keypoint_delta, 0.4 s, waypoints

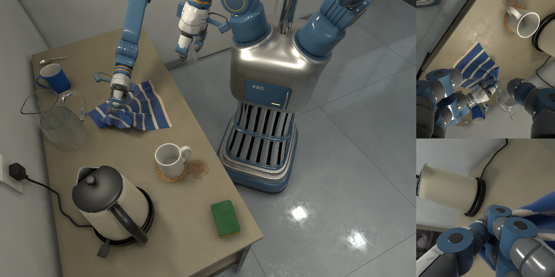R -343 672 585, -11 32 -94, -37 86 34, 0, tips 0 -2 114, 17 7 119, -19 7 119. L -70 438 585, -29 95 -11, -30 -20 -93, 46, tips 0 35 116, 16 -34 117, -15 -33 118. Camera 1584, -3 83 56, 100 4 0

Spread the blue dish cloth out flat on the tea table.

R500512503501480496502482493t500505496i499496498m504495498 L500500500501501504499499495t500500500i500500500m500500500
